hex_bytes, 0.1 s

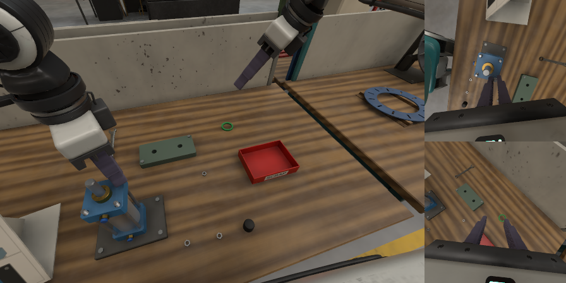R 89 238 446, -42 87 27, 55 0 84, 50. L -192 307 185, 0 100 0, -64 0 77, 12. Base. Camera 499, 0 74 67, 100 0 0

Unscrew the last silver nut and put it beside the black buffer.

8008008008008008009B98077FD8038078007D4FFF800800800
